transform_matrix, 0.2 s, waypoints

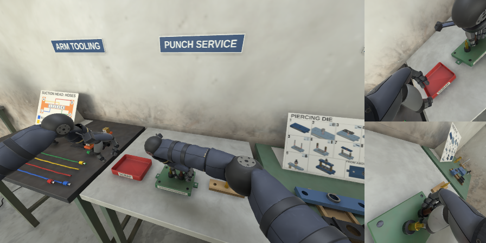R 574 36 46, 0 0 -100, 24 -97 0, 28, tips 15 25 124, 21 68 125, 4 68 125, -13 69 122, -28 71 110. L 556 340 163, 0 0 -100, -93 38 0, 30, tips 15 -24 124, 24 -70 126, 6 -69 125, -10 -40 66, -21 -39 60. Base. Camera 142 6 549, 89 5 -46, 6 -100 0
right matrix: 0.971 0.240 -0.002 0.574 0.240 -0.971 0.002 0.036 -0.002 -0.003 -1.000 0.046; gripper: 0.028; thumb: 0.015 0.025 0.124; index: 0.021 0.068 0.125; middle: 0.004 0.068 0.125; ring: -0.013 0.069 0.122; little: -0.028 0.071 0.110
left matrix: -0.379 -0.925 -0.002 0.556 -0.925 0.379 -0.001 0.340 0.002 0.002 -1.000 0.163; gripper: 0.030; thumb: 0.015 -0.024 0.124; index: 0.024 -0.070 0.126; middle: 0.006 -0.069 0.125; ring: -0.010 -0.040 0.066; little: -0.021 -0.039 0.060
base: 0.000 0.000 0.000

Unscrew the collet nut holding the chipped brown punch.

right matrix: 0.969 0.246 0.003 0.575 0.246 -0.969 -0.004 0.036 0.002 0.004 -1.000 0.046; gripper: 0.019; thumb: 0.015 0.031 0.124; index: 0.021 0.063 0.125; middle: 0.004 0.062 0.125; ring: -0.013 0.063 0.122; little: -0.028 0.066 0.110
left matrix: -0.379 -0.925 -0.003 0.556 -0.925 0.379 -0.001 0.341 0.002 0.002 -1.000 0.163; index: 0.024 -0.070 0.125; middle: 0.006 -0.070 0.125; ring: -0.010 -0.040 0.067
base: 0.000 0.000 -0.001
